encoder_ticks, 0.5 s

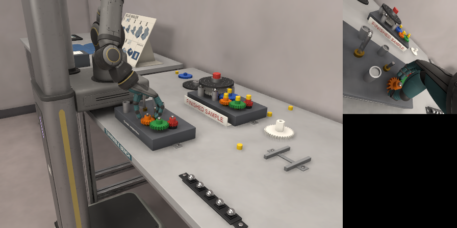R joints 83 19 -28 134 68 51 -144, 60 -303 72, 0 -3 -100, 93 -37 1, 40, tips 13 13 104, 17 65 105, 4 66 105. Torso joints 575. Base. Camera -338 -1098 457, 48 78 -40, 85 -52 0
2994,2267,1725,3576,2821,2633,404,40,13,13,104,17,65,105,4,66,105,575,0,0,2048

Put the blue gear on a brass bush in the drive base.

2930,2123,1710,3585,2696,2624,591,39,13,13,104,17,66,105,4,66,105,575,0,0,2048
